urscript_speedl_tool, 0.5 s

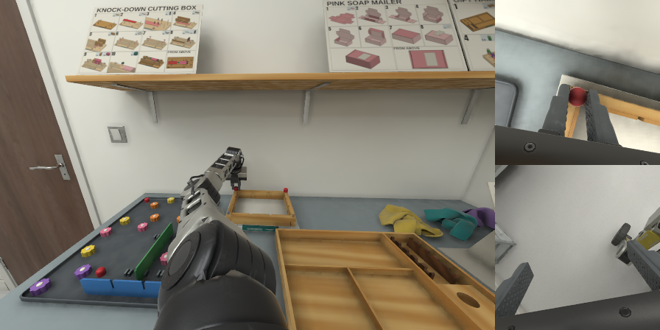R 279 194 -337, -26 88 -39, -84 0 55, 110. L -58 365 765, 1 91 41, 100 0 -1, 20. Base. Head 80 18. Camera 446, 0 31 95, 100 0 0

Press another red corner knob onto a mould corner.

speedl(in_tool([0.000, 0.000, 0.000, 0.00, 0.00, 0.00]), a=5) # right
rq_move(0) # right
speedl(in_tool([0.000, 0.000, 0.000, 0.00, 0.00, 0.00]), a=5) # left
rq_move(175) # left
set_base([0.000, 0.000, 0.000])
set_head([0.00, 0.00])
